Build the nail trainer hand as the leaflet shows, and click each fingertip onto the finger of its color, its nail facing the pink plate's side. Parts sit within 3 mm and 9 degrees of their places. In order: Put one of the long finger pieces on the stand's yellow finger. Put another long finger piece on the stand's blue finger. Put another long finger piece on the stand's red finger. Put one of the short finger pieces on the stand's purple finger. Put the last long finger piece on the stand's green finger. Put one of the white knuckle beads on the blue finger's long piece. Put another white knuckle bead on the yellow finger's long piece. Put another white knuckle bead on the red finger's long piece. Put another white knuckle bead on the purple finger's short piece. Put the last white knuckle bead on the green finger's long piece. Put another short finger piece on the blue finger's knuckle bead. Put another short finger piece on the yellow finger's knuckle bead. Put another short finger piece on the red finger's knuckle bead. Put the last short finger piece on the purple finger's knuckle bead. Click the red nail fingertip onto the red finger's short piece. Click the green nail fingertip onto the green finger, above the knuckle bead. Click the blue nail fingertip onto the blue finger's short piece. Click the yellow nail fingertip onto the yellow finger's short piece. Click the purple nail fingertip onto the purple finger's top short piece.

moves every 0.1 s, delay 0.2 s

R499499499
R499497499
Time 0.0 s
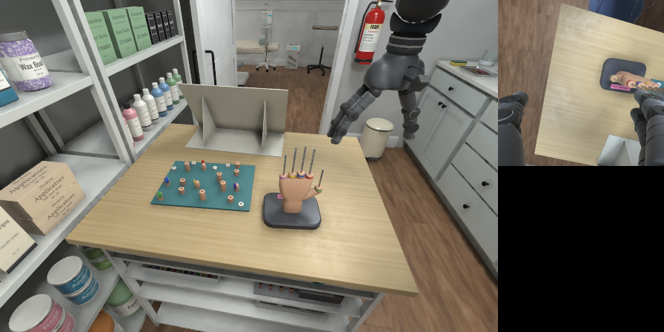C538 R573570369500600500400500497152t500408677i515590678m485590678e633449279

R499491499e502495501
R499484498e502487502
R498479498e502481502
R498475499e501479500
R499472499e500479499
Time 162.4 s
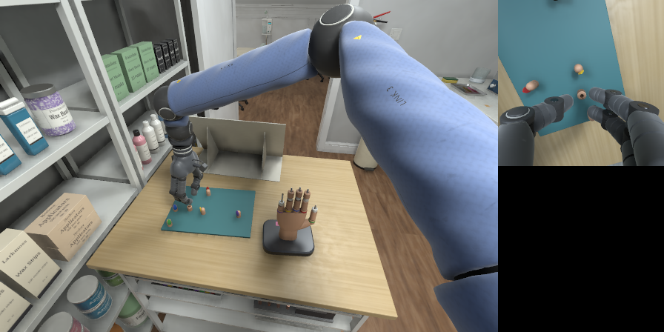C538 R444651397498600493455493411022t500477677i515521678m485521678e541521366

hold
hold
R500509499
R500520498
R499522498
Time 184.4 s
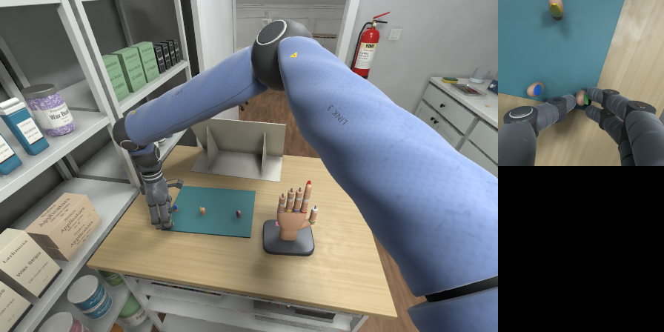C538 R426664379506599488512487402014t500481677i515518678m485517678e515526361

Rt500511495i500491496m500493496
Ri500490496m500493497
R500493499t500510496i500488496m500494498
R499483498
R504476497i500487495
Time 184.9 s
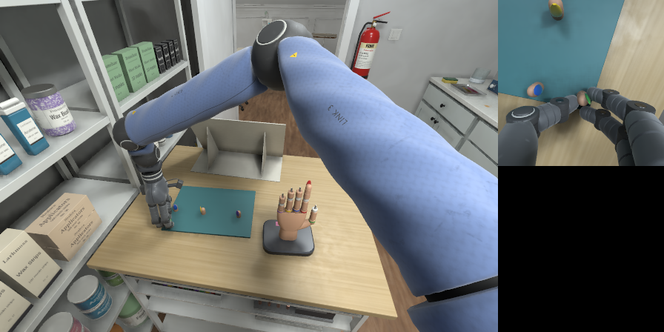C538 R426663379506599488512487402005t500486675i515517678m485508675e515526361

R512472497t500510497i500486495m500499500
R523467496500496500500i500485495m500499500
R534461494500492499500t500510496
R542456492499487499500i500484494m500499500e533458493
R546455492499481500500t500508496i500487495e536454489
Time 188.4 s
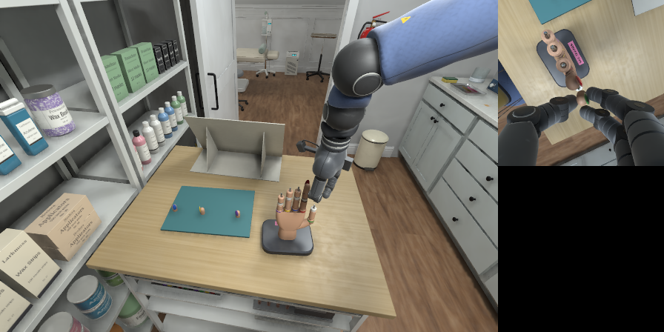C538 R549615363504599513558487581006t500484677i515517678m485509676e630472316

hold
R499502500497498501500e510511503
R499506501495497502500m500499500e515521507
R499508502494496503500t500506498i500490497e516524508
R499508501494496503500e514523508
R499508499e511521508
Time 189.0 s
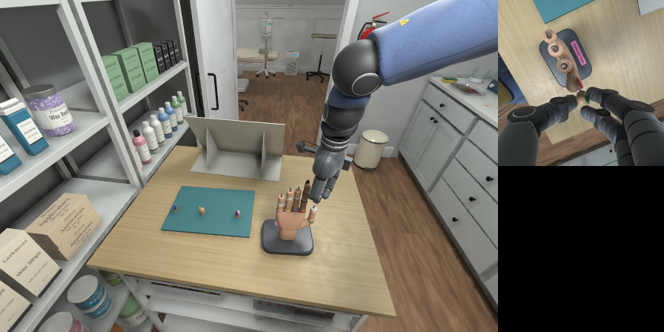C538 R548616364502600509556491583006t500484677i515517678m485510676e632476318

R499509498499500500500t500505498i500492497e510520508
R500509498m500501500e509519507
R500509499t500504498e509519506
R499509498t500504499i500493497m500502500e509518506
R498508498m500501500e507519507
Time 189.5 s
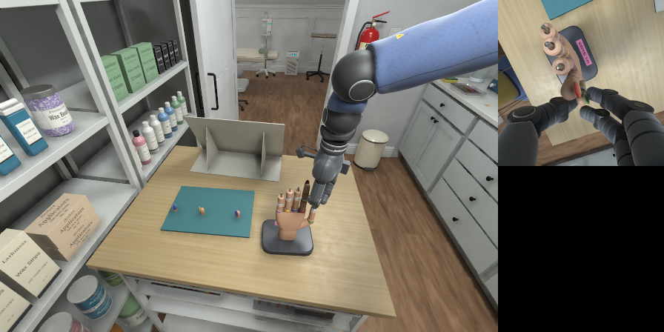C538 R548622364499600503553498585006t500484677i515517679m485509676e637486322

R499508498t500506498i500491497m500499500e507519507
R499509498t500507497i500490496m500498499e507518506
Ri500490497
Ri500491498
Rt500507498i500490497m500498500
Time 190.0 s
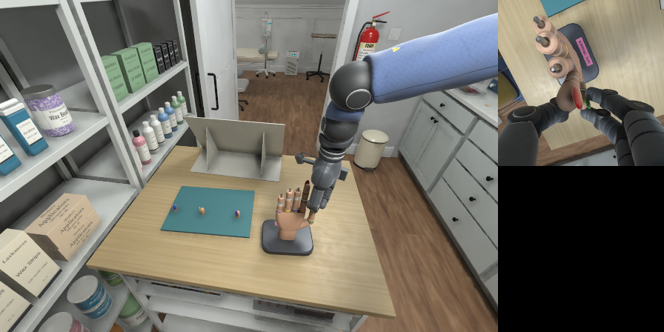C538 R548627364499600503553498585005t500485676i515515677m485509676e640495325

R500501499
hold
Rt500506498i500491497
Rt500505498i500493497m500502500
R499503499t500504499i500493498
R499505499t500503499i500494498m500503501
Rt500504498i500493498m500501500
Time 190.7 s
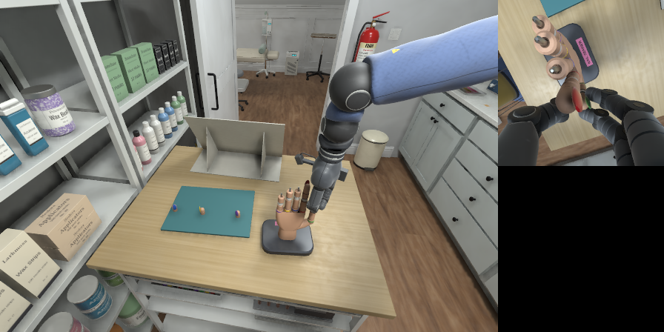C538 R548627364499600503553498585003t500485676i515515677m485507676e640495325

Rt500505498i500492498
R500501498t500506498m500499500
Rt500508497i500491497m500498499
Rm500497499
Rm500498499
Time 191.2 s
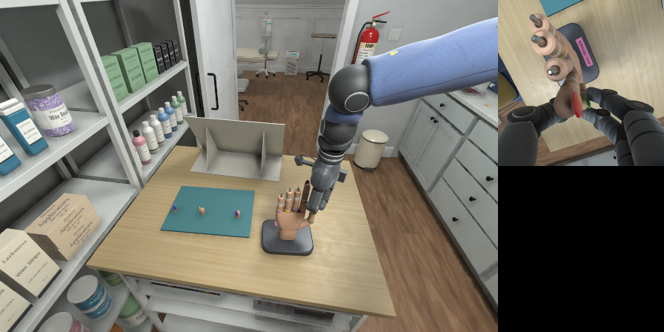C538 R548628364499600503553498585005t500485676i515515678m485509676e640496326

R500501499500501500500
R499499498500507500500
R499498498500513500500
R499499499500510499500
hold
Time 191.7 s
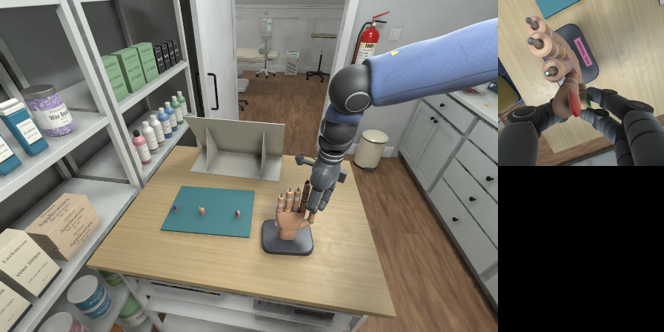C538 R548628364499600504559498581003t500485676i515515678m485507675e640496326

Rt500507498m500501501
hold
Rt500505498i500494498
Rt500502499i500498499m500499499
Rt500499500i500501500m500500499
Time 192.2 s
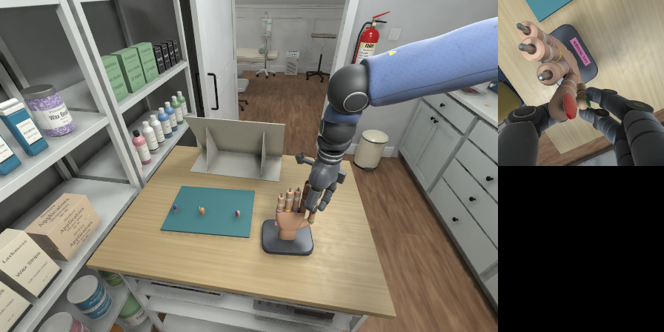C538 R548628364500600503564497577004t500484676i515515678m485508676e640496326

Rt500498500i500502500m500502500
Rt500497500i500503500m500504500
Rt500496499i500504500m500505500
Rt500494499i500507500m500510501
Rt500495500i500504500m500510502
Rm500509502
Rm500505502
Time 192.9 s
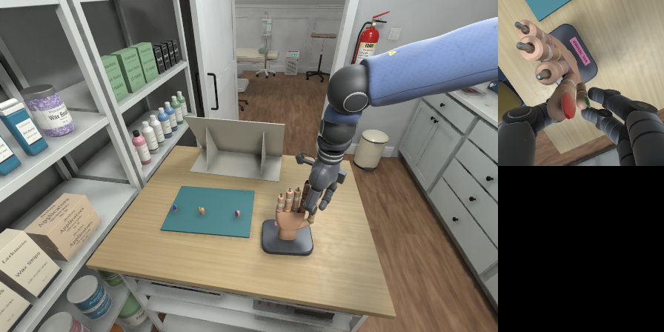C538 R548628364500600503564497577015t500479676i515520678m485513675e640496326

R499497498m500503501
R499488498
R498478499
R498466498e504484485
R497455497499501500500e504478481
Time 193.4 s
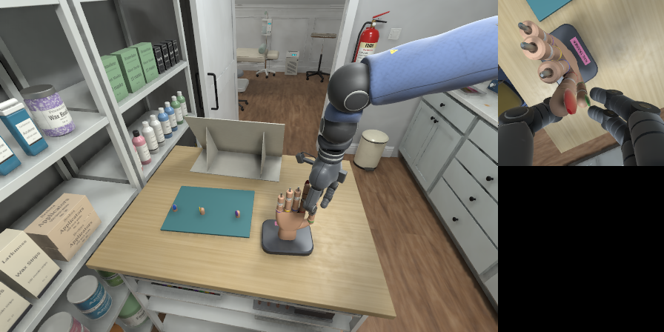C538 R548626364500600503564497577023t500476676i515522678m485522678e640495325

R492447495499504500500e500475481
R485446493500506500500e494473484
R474456487500509499500
R464468481500513499500
R453484478500517499500
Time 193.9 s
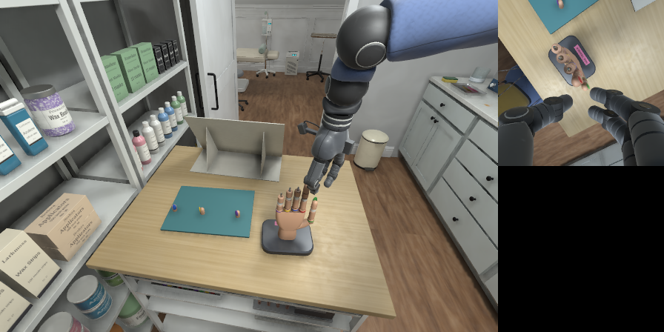C538 R545602362499600504568498573023t500476676i515522678m485522678e639482316

R445496478500521499500e456486523
R442507483500525499500e448490529
R441515489501527499500e444499535
R442523497501529500500e442508538
R445528503500531500500e442515538
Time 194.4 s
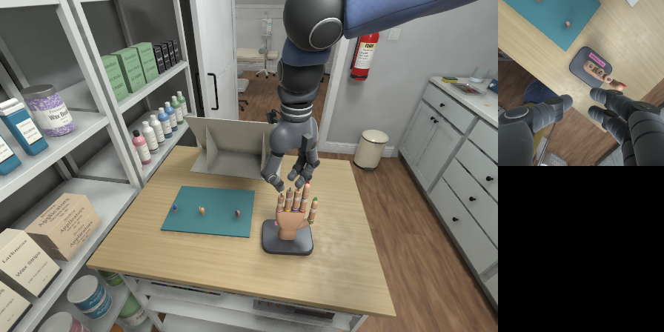C538 R519595352503600504589495545023t500476676i515522678m485522678e616471325

R447532507500532500500e441523538
R448534512501533499500e443527536
R450534518501534499500e446531532
R452533523501533499500e450534529
R454533527501533499500e453537526
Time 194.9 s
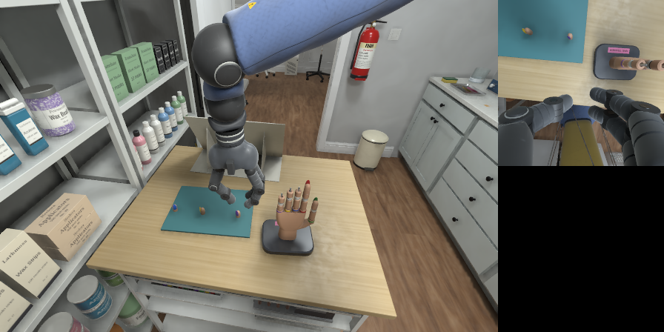C538 R490611354509600502599492486023t500476676i515522678m485522678e581479346

R455533529501532499500e456539523
R457534531501530499500e459542521
R458533532501528500500e461540517
R458533534500526500500
R458531536500524500500
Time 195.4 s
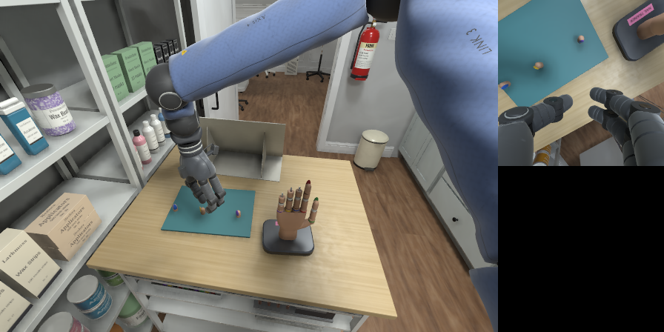C538 R465629369511599495572488431023t500476676i515522678m485522678e554498359

R458529536501520500500
R457526534502516500500
R458522529502511500500
R461517523501507500500
R469511516501504500500
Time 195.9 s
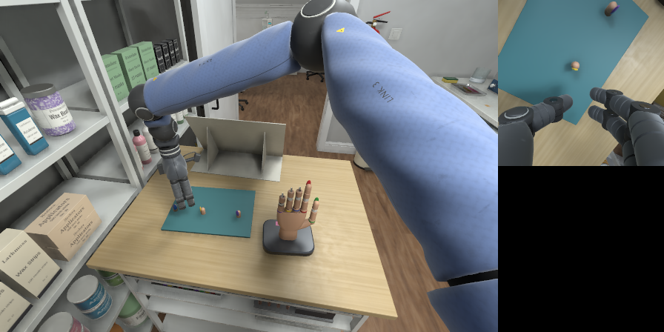C538 R441646388509599489537486408023t500476676i515522678m485522678e529519363

R478506510
R490502505502500501500
hold
hold
hold
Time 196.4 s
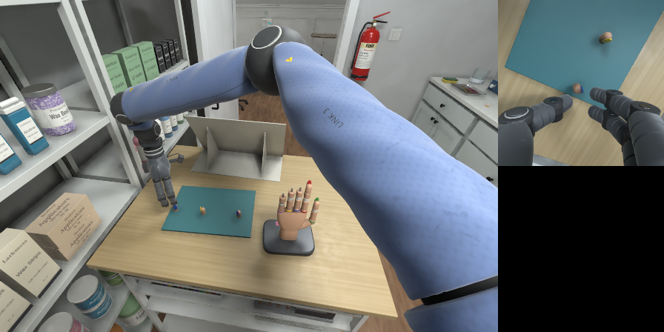C538 R427652396509599488530486406023t500476676i515522678m485522678e513528361

R500499499
hold
hold
R501499498
hold
hold
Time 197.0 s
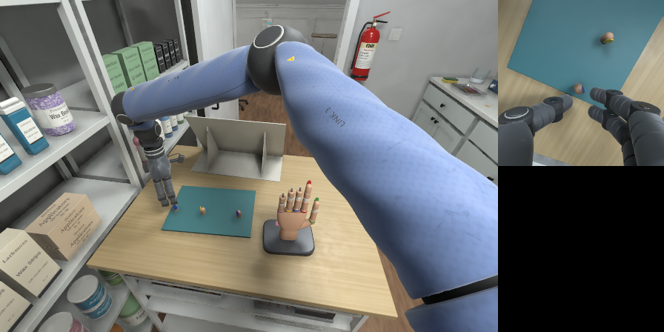C538 R427652396508599489530487406023t500476676i515522678m485522678e513528361

hold
R500510499500501500500
R499520499500502500500e495514501
R499522500
R499518500
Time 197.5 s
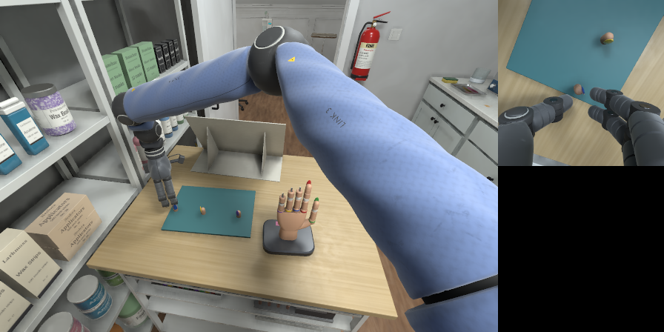C538 R427654396508599489529487405023t500476676i515522678m485522678e513529361

R499513499
R500507499
hold
R500500499
hold
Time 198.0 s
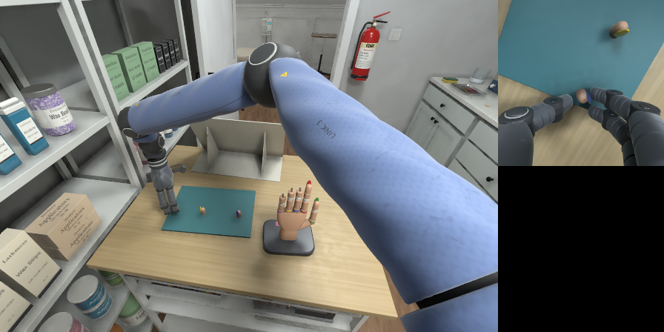C538 R426664396508599489528487405023t500476676i515522678m485522678e511535362

hold
Rt500503500i500497500m500496500
Rt500504500i500496500
Rt500504500i500496500m500496500
Rt500504500i500496500m500496500
Rt500504500i500496500m500496500
